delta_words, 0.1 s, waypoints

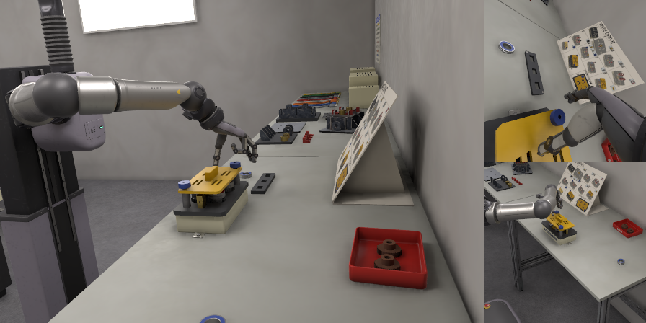R -40 261 1007, 0 100 0, 94 1 33, 81, tips 13 -10 103, 20 88 105, 5 90 106, -8 34 55. Base. Camera 380, -2 25 97, 100 8 0

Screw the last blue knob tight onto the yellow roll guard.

R left 5 up 50 near 15t499500500i500501499m500500500r500500500 B500500500
